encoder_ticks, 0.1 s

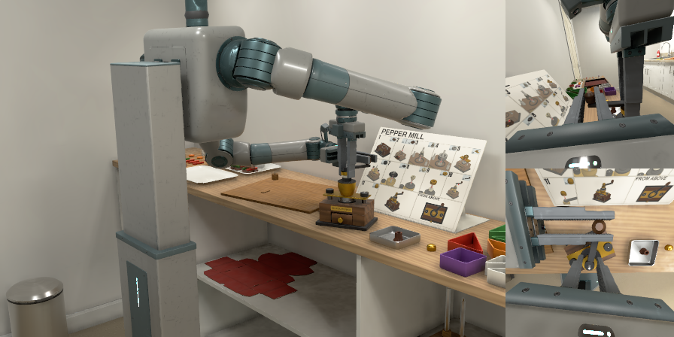R joints 70 33 -82 116 73 -95 91, 514 -117 168, 0 0 -100, -17 -99 0, 33. L joints 35 15 -49 80 122 -49 96, 591 -144 204, -2 -100 0, -100 2 0, 22. Torso joints 880. Base. Camera -842 -1400 607, 59 78 -22, 79 -61 -3
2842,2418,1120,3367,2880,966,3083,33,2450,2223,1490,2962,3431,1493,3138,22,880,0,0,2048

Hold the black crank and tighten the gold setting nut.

2839,2419,1122,3365,2881,967,3098,18,2450,2224,1490,2961,3432,1492,3137,9,880,0,0,2048
